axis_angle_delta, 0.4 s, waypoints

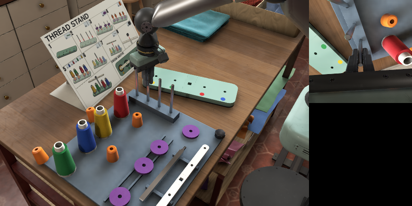R 577 339 126, -1 0 -100, 26 96 0, 9. Base. Camera 98 969 762, 43 -60 -68, -81 -59 1

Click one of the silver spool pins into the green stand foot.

position: -0.2 -0.2 4.7; gripper: 0.0
